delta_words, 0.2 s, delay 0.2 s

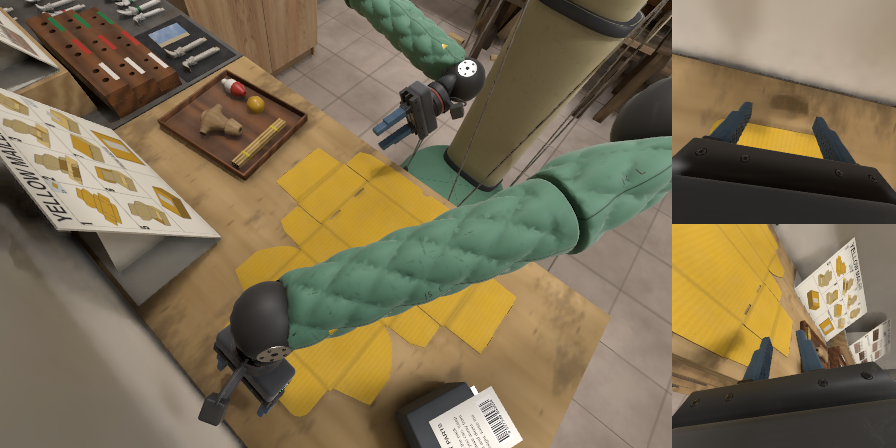R 126 521 485, -81 34 -48, -43 -90 8, 34. L -118 569 5, -29 90 -31, -74 0 67, 85. Base. Camera 612, 4 89 46, 100 -5 0

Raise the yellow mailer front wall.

R right 73 down 5 near 7 ccw 10 tipleft 14 L right 0 B500500500
